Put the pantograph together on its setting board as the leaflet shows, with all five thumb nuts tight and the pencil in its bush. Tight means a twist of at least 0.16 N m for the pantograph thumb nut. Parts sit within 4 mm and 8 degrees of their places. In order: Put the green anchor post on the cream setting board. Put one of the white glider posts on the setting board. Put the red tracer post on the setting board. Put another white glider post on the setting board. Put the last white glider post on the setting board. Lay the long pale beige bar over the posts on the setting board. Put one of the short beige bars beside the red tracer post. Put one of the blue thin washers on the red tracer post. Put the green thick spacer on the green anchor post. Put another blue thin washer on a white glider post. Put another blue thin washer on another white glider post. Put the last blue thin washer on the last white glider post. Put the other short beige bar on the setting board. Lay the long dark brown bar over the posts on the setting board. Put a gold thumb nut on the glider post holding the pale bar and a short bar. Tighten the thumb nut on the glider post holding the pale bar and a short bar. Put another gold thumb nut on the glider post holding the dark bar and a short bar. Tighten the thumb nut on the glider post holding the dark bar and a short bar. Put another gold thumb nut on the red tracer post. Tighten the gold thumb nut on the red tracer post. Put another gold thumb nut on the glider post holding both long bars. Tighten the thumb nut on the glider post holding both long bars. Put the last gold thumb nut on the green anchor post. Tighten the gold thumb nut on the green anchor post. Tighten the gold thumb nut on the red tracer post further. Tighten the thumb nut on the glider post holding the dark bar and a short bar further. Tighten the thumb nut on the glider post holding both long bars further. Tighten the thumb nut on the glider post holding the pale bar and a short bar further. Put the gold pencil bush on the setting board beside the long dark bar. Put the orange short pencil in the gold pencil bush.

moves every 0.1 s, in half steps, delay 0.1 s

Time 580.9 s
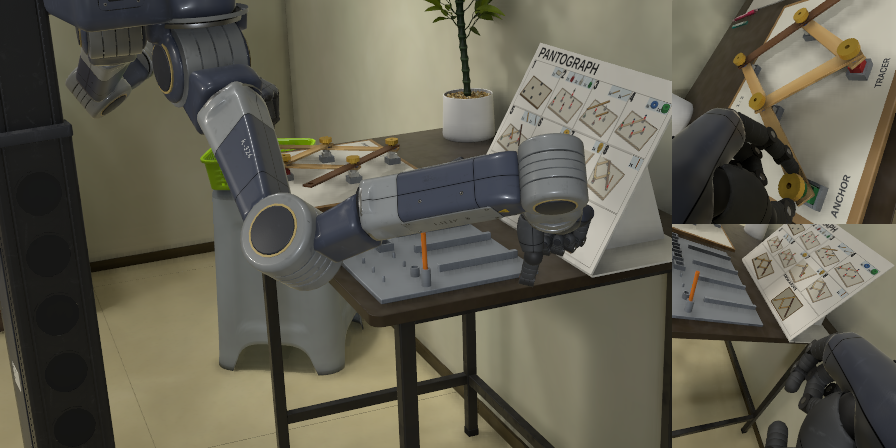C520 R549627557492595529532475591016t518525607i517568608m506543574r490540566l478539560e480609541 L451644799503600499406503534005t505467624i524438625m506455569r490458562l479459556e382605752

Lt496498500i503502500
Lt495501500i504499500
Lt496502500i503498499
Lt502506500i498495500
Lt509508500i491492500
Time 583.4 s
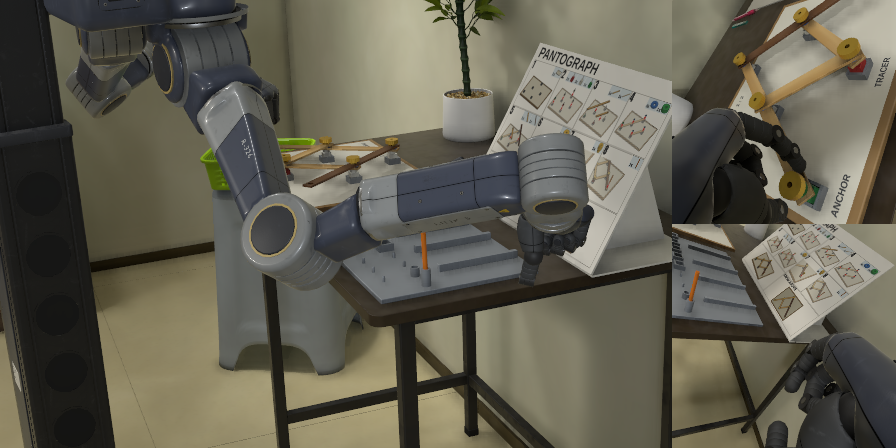C520 R549627557492595529532475591016t518525607i517568608m506543574r490540566l478539560e480609541 L451644800503600499406503534004t498466624i531439625m506455569r490458562l479459556e382605752

Lt516507500i486494500
Lt511501500i490500500
Lt505494499i496506499
Lt501488498i500512498
Lt501488498i502513498
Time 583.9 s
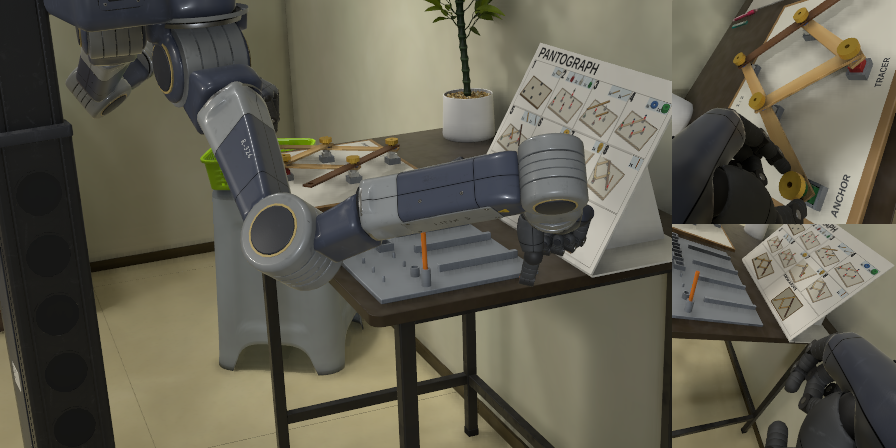C520 R549627557492595529532475591016t518525607i517568608m506543574r490540566l478539560e480609541 L451644800503600499406503534013t515471624i515433625m506455569r490458562l479459556e382605752

Lt498490498
Lt497490497i502511497
Lt496489497i503512496
Lt496488497i505512496
Lt496487497i505512496
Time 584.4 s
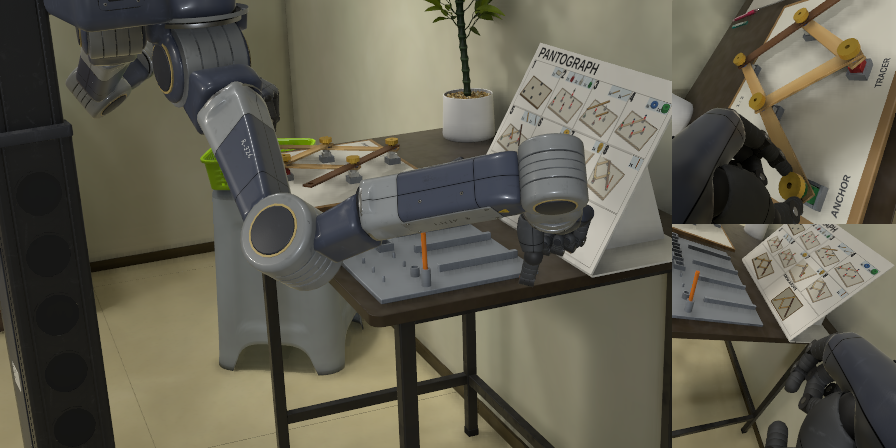C520 R549627557492595529532475591016t518525607i517568608m506543574r490540566l478539560e480609541 L451644799503600499406503534009t512469624i517435625m506455569r490458562l479459556e382605752

Lt497486498i505513497
Lt498486498i503513497
Lt500486498i502513497
Lt502487498i500513497
Lt496499500i503502500
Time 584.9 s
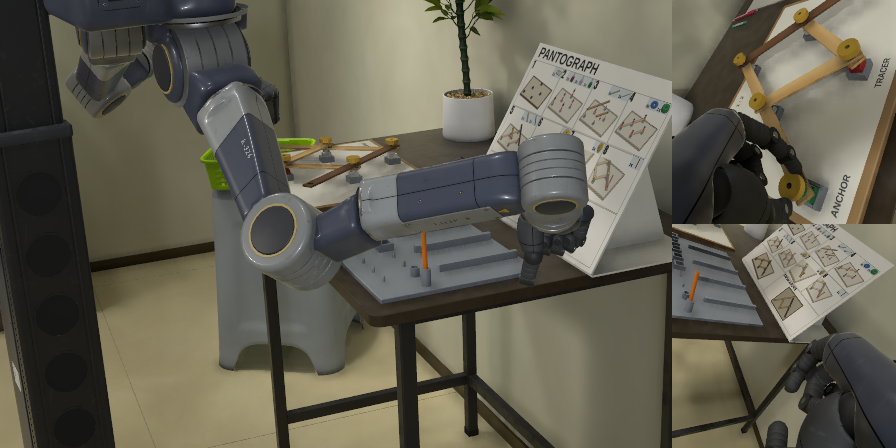C520 R549627557492595529532475591016t518525607i517568608m506543574r490540566l478539560e480609541 L451644799503600499406503534002t503465624i527439625m506455569r490458562l479459556e382605752

Lt495501500i504499500
Lt497503500i502497500
Lt503506500i497494500
Lt511508500i490492500
Lt515508500i485493500
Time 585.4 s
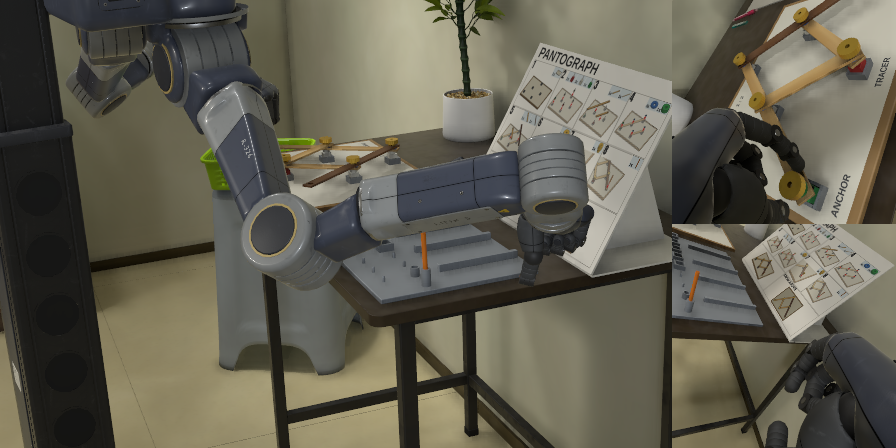C520 R549627557492595529532475591016t518525607i517568608m506543574r490540566l478539560e480609541 L451644800503600499406503534005t499467624i530437625m506455569r490458562l479459556e382605752

Lt513504499i488497499
Lt508497499i494504499
Lt503490498i499510498
Lt501487498i501513498
Lt499489498i502512498
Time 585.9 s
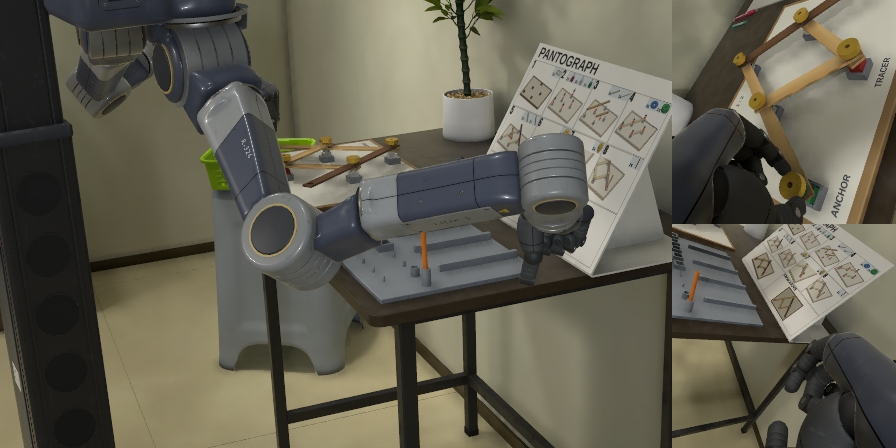C520 R549627557492595529532475591016t518525607i517568608m506543574r490540566l478539560e480609541 L451644800503600499406503534011t515470623i515434625m506455569r490458562l479459556e382605752

Lt498490497
Lt497490497i503512497
Lt496489497i504512496
Lt496488497i505513496
Lt496487498i505513497
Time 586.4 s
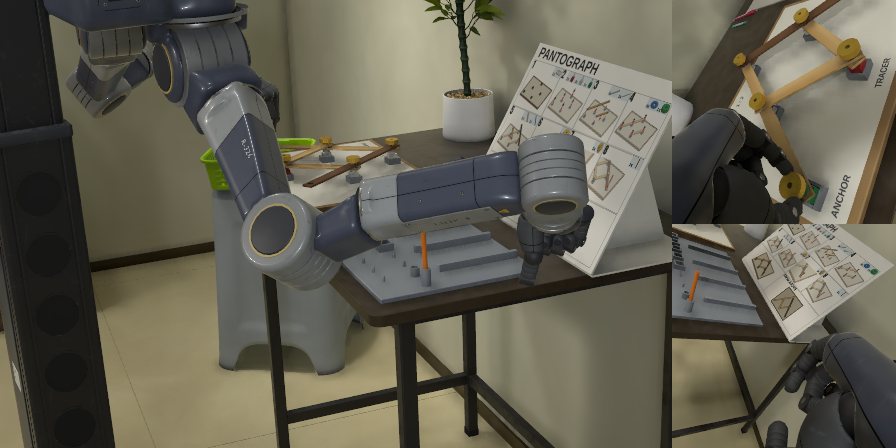C520 R549627557492595529532475591016t518525607i517568608m506543574r490540566l478539560e480609541 L451644799503600499406503534009t511469624i518435625m506455569r490458562l479459556e382605752

L498500500t497486498i504513497
Lt499485498i503514497
hold
Lt497498500i503503500
Lt496501500i504499499
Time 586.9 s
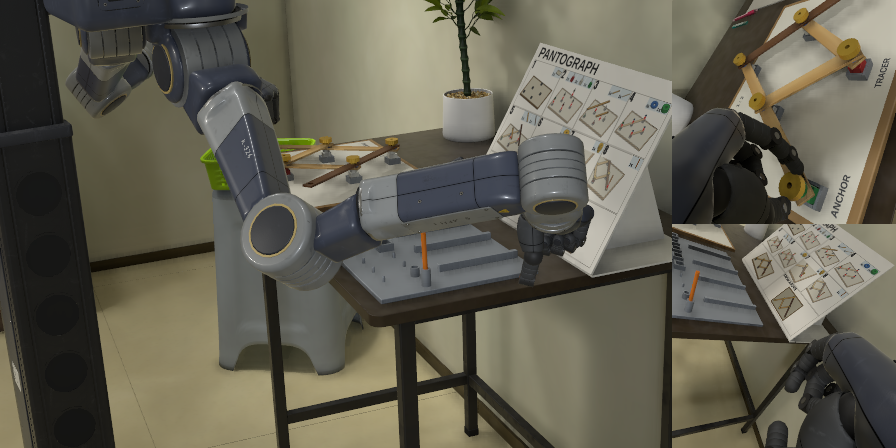C520 R549627557492595529532475591016t518525607i517568608m506543574r490540566l478539560e480609541 L451644799503600499406503534001t502463624i528440625m506455569r490458562l479459556e382605752

Lt496502500i503498499
Lt500505500i499495499
Lt508508500i492492500
Lt514508500i486492500
Lt515506500i486495501
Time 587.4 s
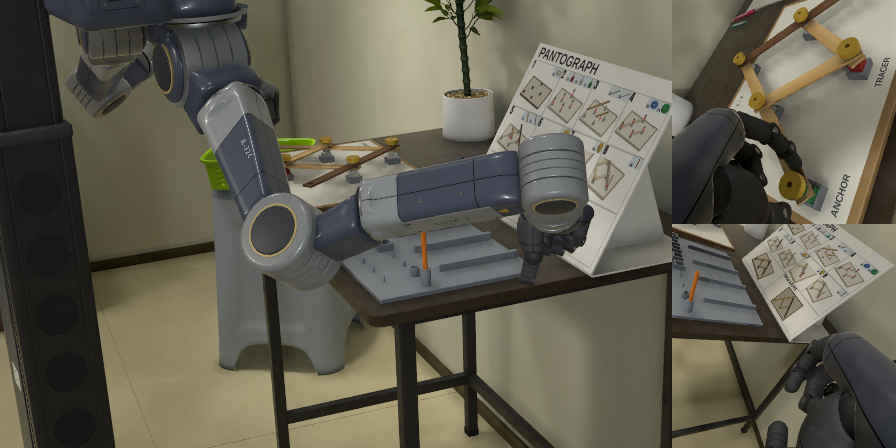C520 R549627557492595529532475591016t518525607i517568608m506543574r490540566l478539560e480609541 L451645800503600499406503534010t503470624i526434625m506455569r490458562l479459556e382605752

Lt510500499i492501500
Lt505493499i498508499
Lt502488498i501513498
Lt498489498i501513498
Lt498490498
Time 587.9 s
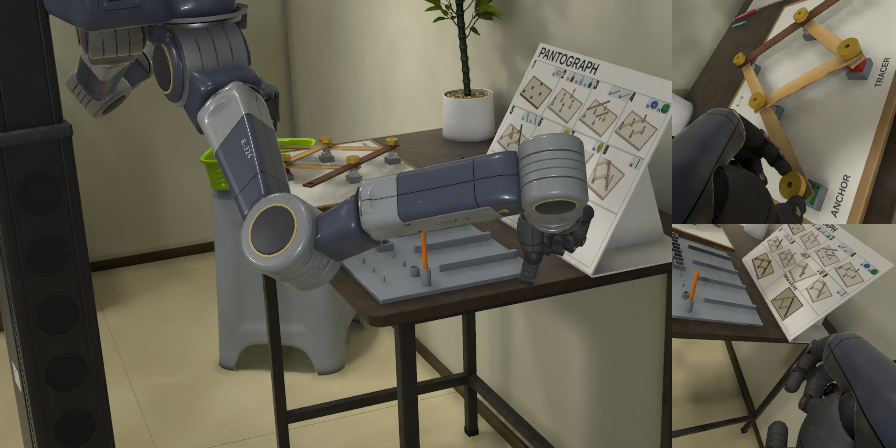C520 R549627557492595529532475591016t518525607i517568608m506543574r490540566l478539560e480609541 L451644800503600499406503534010t516469624i515434625m506455569r490458562l479459556e382605752

Lt497490498i502511497
Lt497489497i504511496
Lt496488497i505512496
Lt496487497i506512496
Lt497486498i505513497
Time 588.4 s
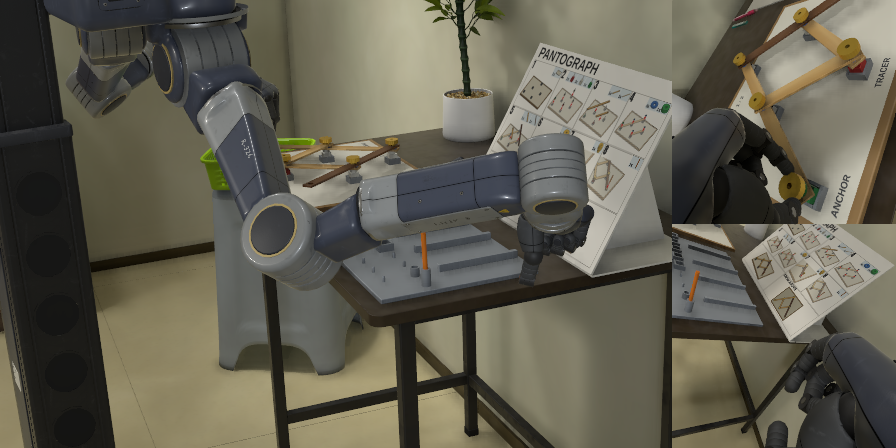C520 R549627557492595529532475591016t518525607i517568608m506543574r490540566l478539560e480609541 L451644799503600499406503534009t511469624i518435625m506455569r490458562l479459556e382605752

Lt498485498i503513497
Li501513497
Lt497496500i503504500
Lt496499500i504501500
Lt495501500i504499500
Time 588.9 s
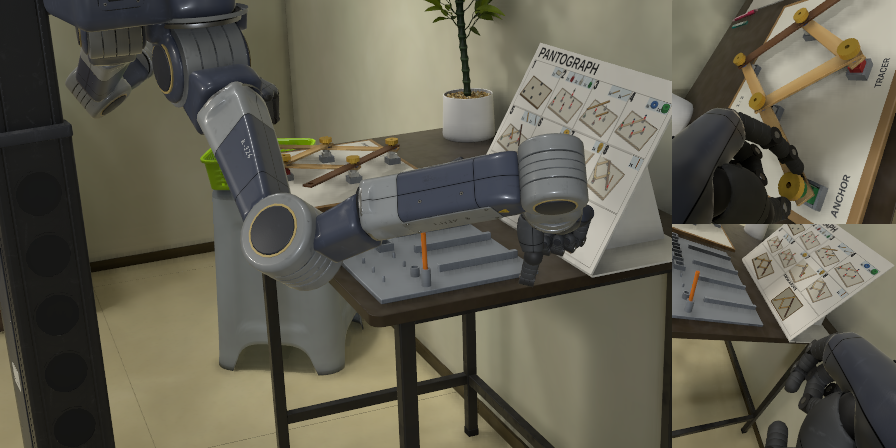C520 R549627557492595529532475591016t518525607i517568608m506543574r490540566l478539560e480609541 L451644799503600499406503534002t501464624i528440625m506455569r490458562l479459556e382605752

Lt498503499i501497499
Lt505507500i495494500
Lt512509500i488492500
Lt516507500i485494500
Lt512502500i489498500
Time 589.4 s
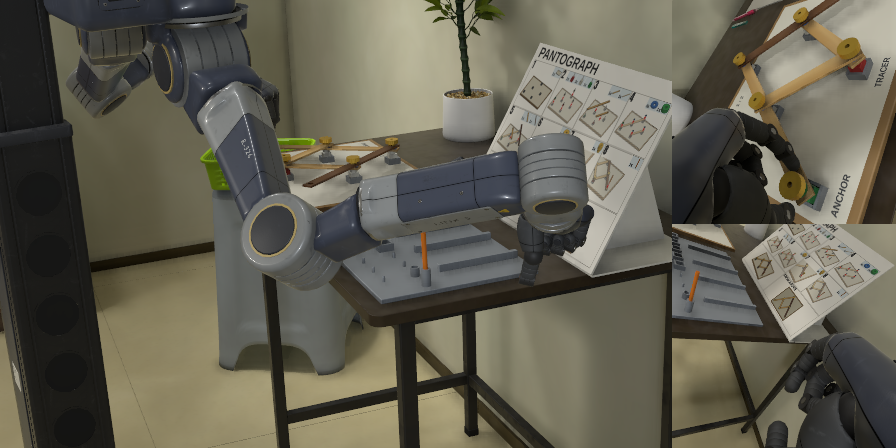C520 R549627557492595529532475591016t518525607i517568608m506543574r490540566l478539560e480609541 L451644800503600499406503534013t506471624i523433625m506455569r490458562l479459556e382605752

Lt507496499i495505499
Lt502490498i500511498
Lt501488498i502513498
Lt498489498
Li502511497
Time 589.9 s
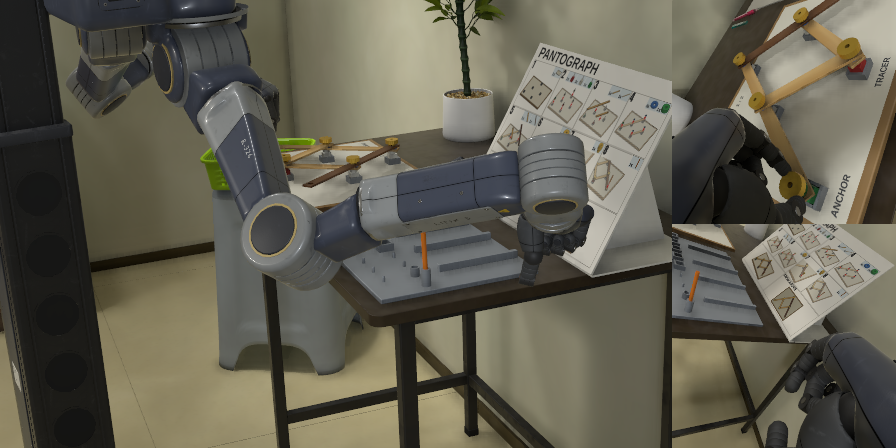C520 R549627557492595529532475591016t518525607i517568608m506543574r490540566l478539560e480609541 L451644800503600499406503534010t516470624i515434625m506455569r490458562l479459556e382605752

Lt497489497i503512497
Lt496488497i504512496
Lt496487497i505512496
Lt496486498i505513497
Lt498486498i504513497
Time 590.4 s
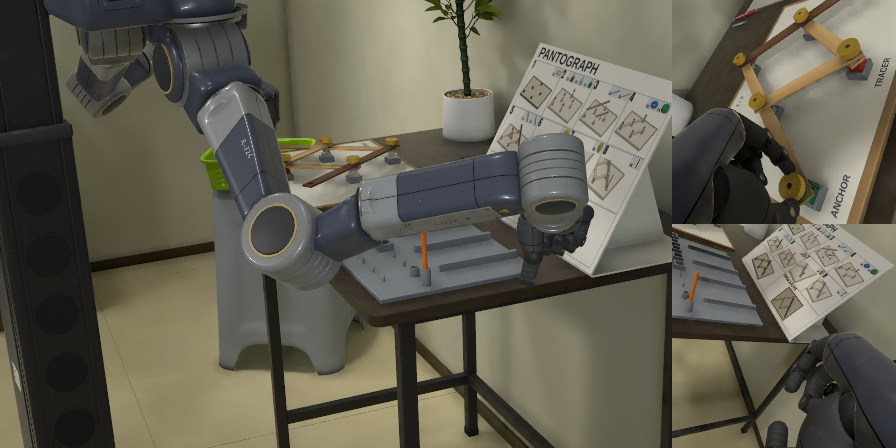C520 R549627557492595529532475591016t518525607i517568608m506543574r490540566l478539560e480609541 L451644799503600499406503534008t508468624i521436625m506455569r490458562l479459556e382605752

Lt499486498i502513497
Lt502487498i500513497
Lt497498500i503502500
Lt495501500i504499500
Lt496503500i503498500
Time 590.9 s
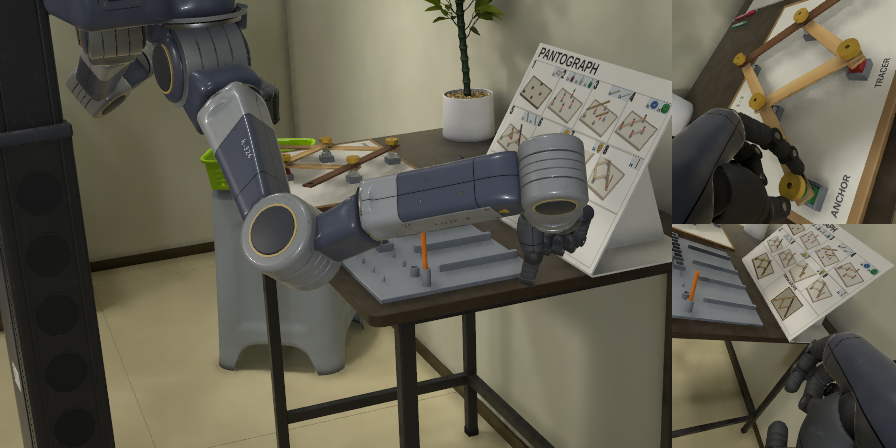C520 R549627557492595529532475591016t518525607i517568608m506543574r490540566l478539560e480609541 L451644799503600499406503534002t501464624i529440625m506455569r490458562l479459556e382605752

Lt502506499i498495499
Lt510508500i491492500
Lt515508500i485492500
Lt514504500i488496500
Lt509498499i493502499
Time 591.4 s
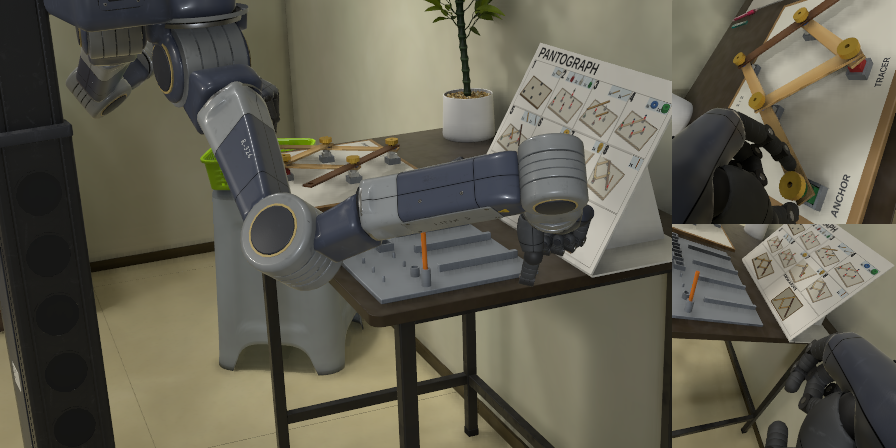C520 R549627557492595529532475591016t518525607i517568608m506543574r490540566l478539560e480609541 L451644800503600499406503534015t510473624i519431625m506455569r490458562l479459556e382605752

Lt504491498i499509498
Lt501488498i501513498
Lt498489498i501512498
hold
Lt497490497i502511497
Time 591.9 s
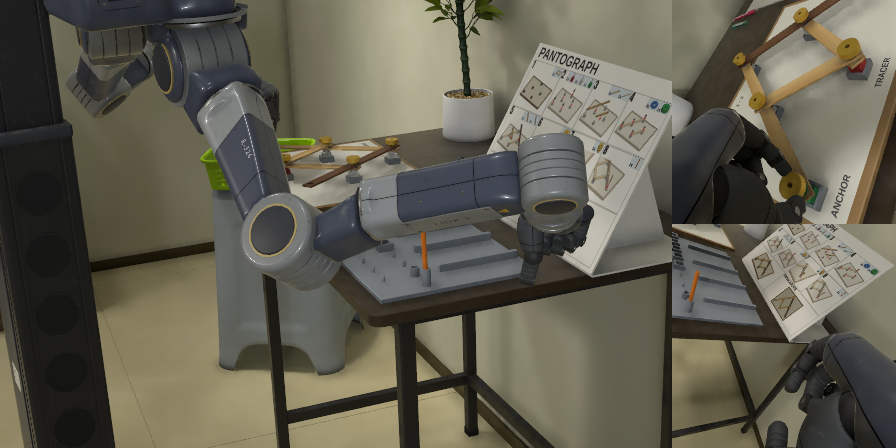C520 R549627557492595529532475591016t518525607i517568608m506543574r490540566l478539560e480609541 L451644799503600499406503534010t515469624i515435625m506455569r490458562l479459556e382605752

Lt497489497i504512497
Lt496488497i505512497
Lt496488498i505513497
Lt497487498i504513497
Lt499486498
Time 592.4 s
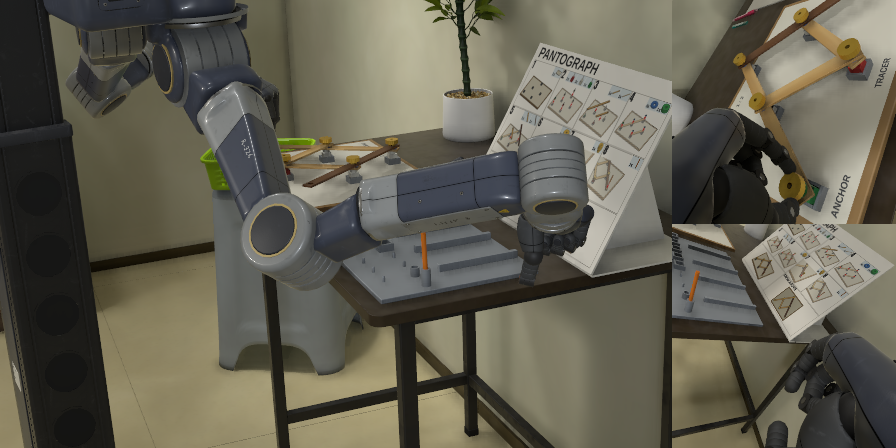C520 R549627557492595529532475591016t518525607i517568608m506543574r490540566l478539560e480609541 L451644799503600499406503534008t508468624i521436625m506455569r490458562l479459556e382605752

L498502500t500486497i501513496
Lt497497499i503503499
Lt496501499i504500499
Lt497503500i504498500
Lt499504500i500496500
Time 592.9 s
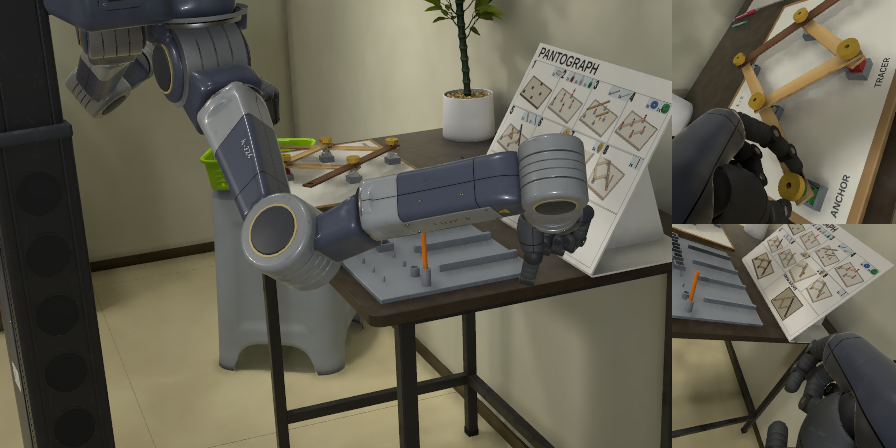C520 R549627557492595529532475591016t518525607i517568608m506543574r490540566l478539560e480609541 L451645799503600499406503534005t502466623i528438625m506455569r490458562l479459556e382605752

Lt506506500i494494500
Lt512506500i488494500
Lt514505500i488496500
Lt510500500i492501500
Lt505494499i497507499
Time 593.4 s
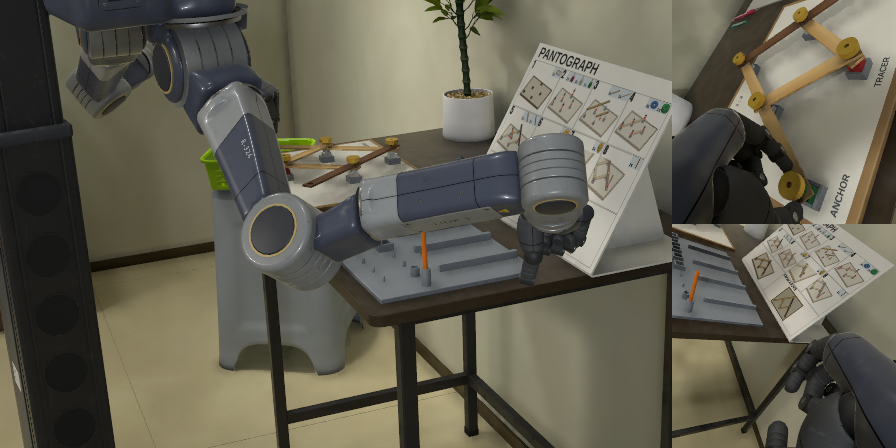C520 R549627557492595529532475591016t518525607i517568608m506543574r490540566l478539560e480609541 L451645799503600499406503534016t513473624i517431625m506455569r490458562l479459556e382605752

Lt501488498i500512498
Lt500488498i501513498
Lt498490498i502511498
Li502511497
hold
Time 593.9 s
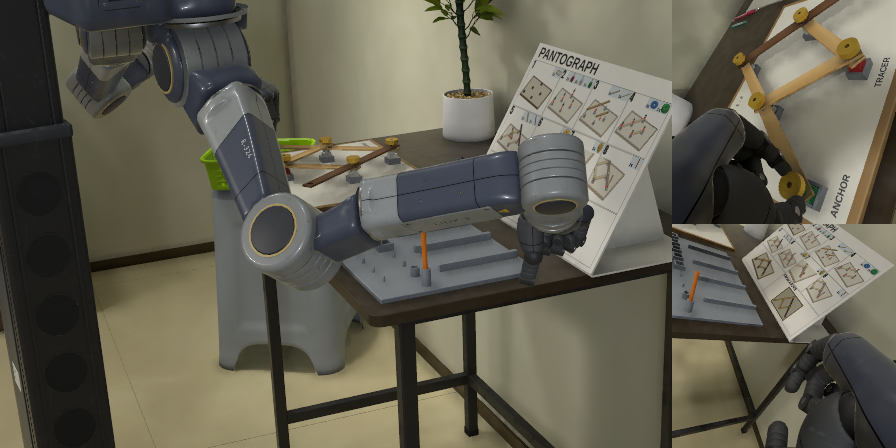C520 R549627557492595529532475591016t518525607i517568608m506543574r490540566l478539560e480609541 L451645799503600499406503534010t515470624i515434625m506455569r490458562l479459556e382605752

Lt498490497
Lt498489497i503511497
Lt498489497
Lt498489497
Li502511497
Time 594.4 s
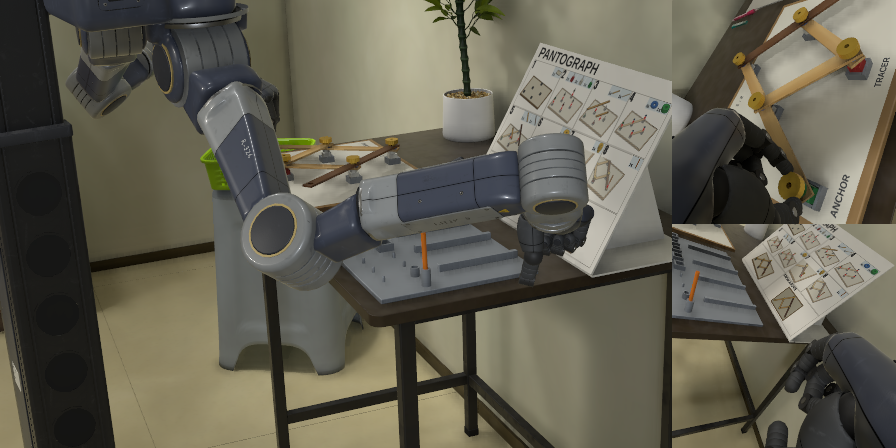C520 R549627557492595529532475591016t518525607i517568608m506543574r490540566l478539560e480609541 L451645799503600499406503534009t512469624i517435625m506455569r490458562l479459556e382605752

hold
Lt499502500i501499499
Lt499505500i501496499
Lt500505500
Lt502503500i499497500
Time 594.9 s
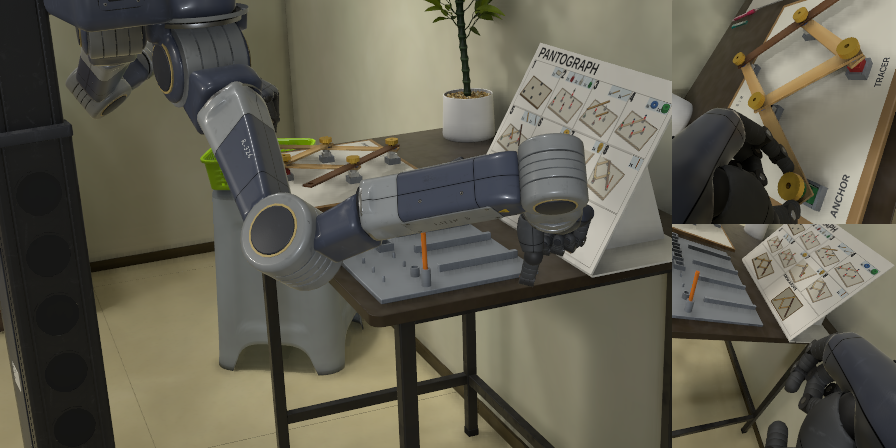C520 R549627557492595529532475591016t518525607i517568608m506543574r490540566l478539560e480609541 L451645799503600499406503534013t510472623i519433624m506455569r490458562l479459556e382605752

Lt504502500i496498500
Lt506501500i495499500
Lt505499500i497501500
Lt503495500i499505500
Lt501489499i501511499
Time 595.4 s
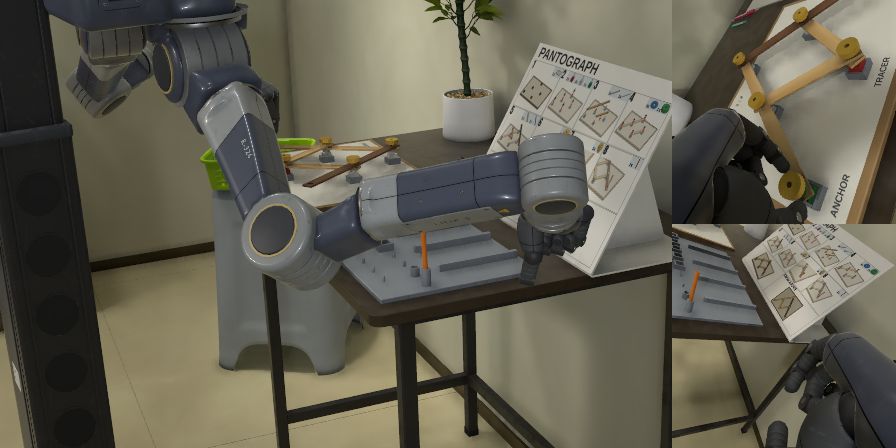C520 R549627557492595529532475591016t518525607i517568608m506543574r490540566l478539560e480609541 L451645799503600499406503534017t515474624i515430624m506455569r490458562l479459556e382605752

Lt500487498i501513498
Lt498489498i502512498
hold
hold
Lt499490497
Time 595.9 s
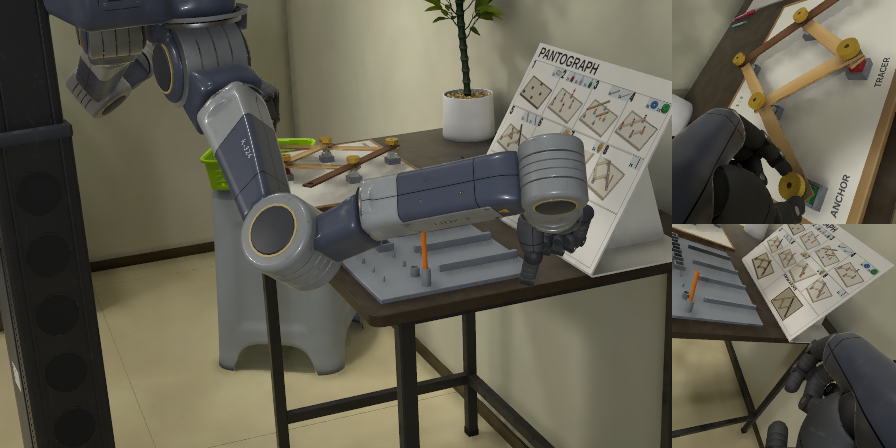C520 R549627557492595529532475591016t518525607i517568608m506543574r490540566l478539560e480609541 L451645799503600499406503534010t515469624i516434625m506455569r490458562l479459556e382605752

hold
Lt499490497i501511497
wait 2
Lt499490497i502511497
Lt501491498i501509498
Lt501498499i501503499
Lt500504500i500497500
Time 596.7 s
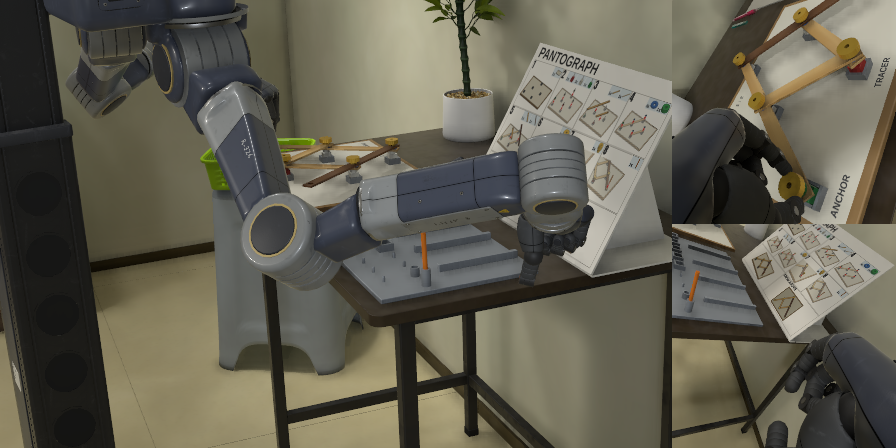C520 R549627557492595529532475591016t518525607i517568608m506543574r490540566l478539560e480609541 L451645799503600499406503534010t514469624i516434625m506455569r490458562l479459556e382605752

Lt499505500i500496500
hold
Lt500502500
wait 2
Lm500500501
Lt501501501i499501500m500501504r500500502l500500502
hold
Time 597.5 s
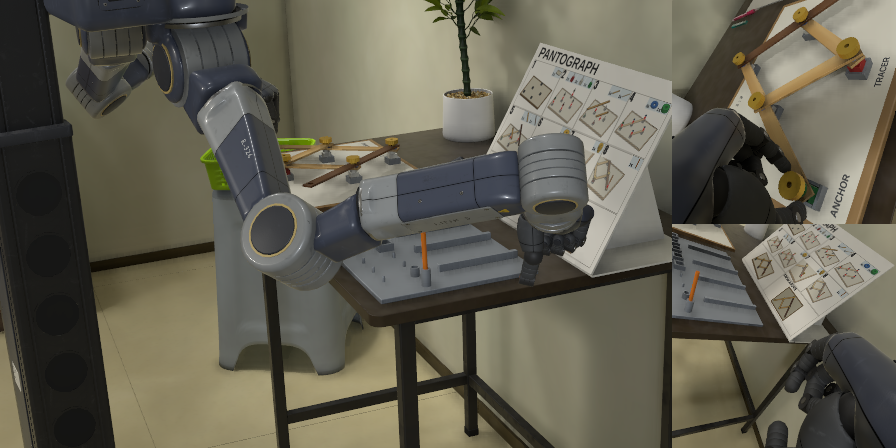C520 R549627557492595529532475591016t518525607i517568608m506543574r490540566l478539560e480609541 L451645799503600499406503534016t514474624i516430625m506455570r490458562l479459556e382605752

L500498500500498500500t501504500i500497500m500501504
L500494500500488500500i500497500m500500502r500501501l500501501
L498490498500478500500m500500501r500501501
L498492498500470498500
L500494498500464498500r500501501l501501501
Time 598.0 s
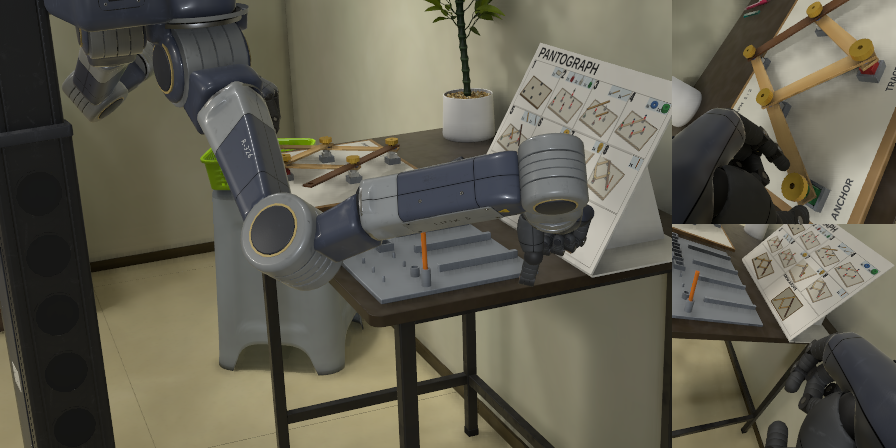C520 R549627557492595529532475591016t518525607i517568608m506543574r490540566l478539560e480609541 L451643799503600499403503524021t515478624i515428626m506456574r490459565l478460559e381606751

L498496500500464500500
L498498500500464502500r500501501
L498498498500464500500
L498496498500464500500
L498496498500464500500
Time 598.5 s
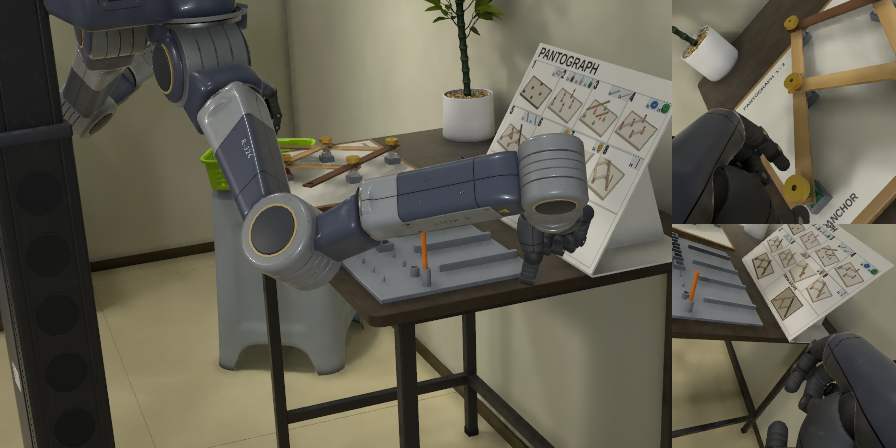C520 R549627557492595529532475591016t518525607i517568608m506543574r490540566l478539560e480609541 L452643800503600500401503489021t515478624i515428626m506456574r490460566l479461560e376612745

L498496500500464500500
L498498500500464500500e490510486
L498496500500464500500
L500496500500464500500
L500498500500464500500
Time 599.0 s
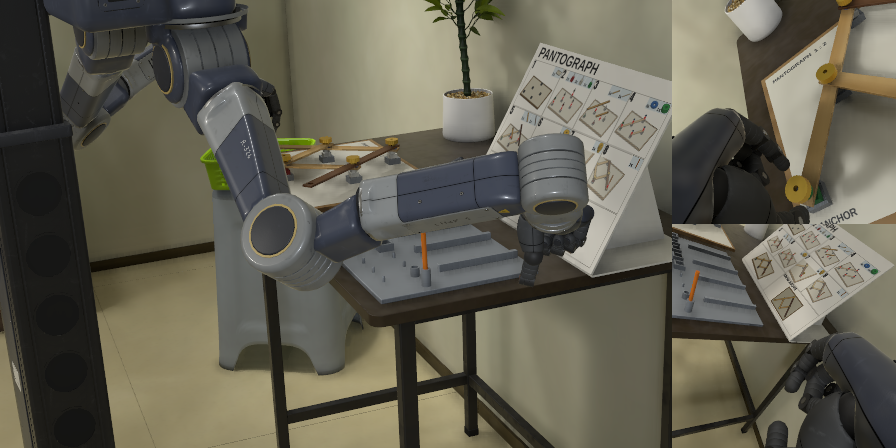C520 R549627557492595529532475591016t518525607i517568608m506543574r490540566l478539560e480609541 L452642800502600501410502456021t515478624i515428626m506456574r490460566l479461560e374616740

L500498498500464500500
L498496498498464500500
L498496500498464502500
L500496500500464502500
L500498498500464500500e509506498
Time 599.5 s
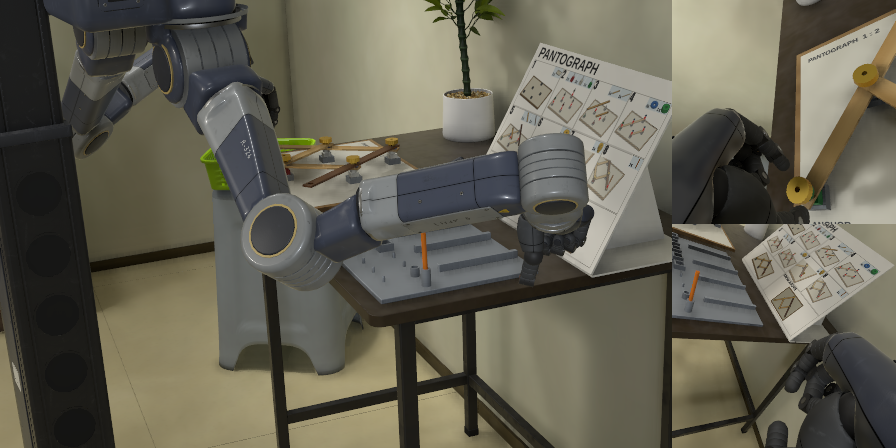C520 R549627557492595529532475591016t518525607i517568608m506543574r490540566l478539560e480609541 L452641800502600500430501429021t515478624i515428626m506456574r490460566l479461560e375619737

L498496500500462500500
L498496500500462500500
L498498500500464500500
L498498500500464500500
L500496500500464502500
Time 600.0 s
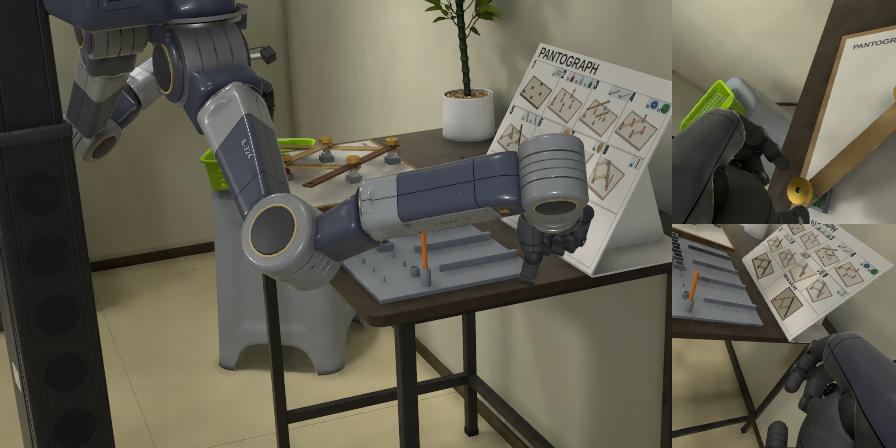C520 R549627557492595529532475591016t518525607i517568608m506543574r490540566l478539560e480609541 L452641801502600501459501409021t515478624i515428626m506456574r490460566l479461560e379621737

L500496500498464502500e520496514
L498498500498464500500
L498498500500464500500
L498498498500464500500
L498496498500464500500
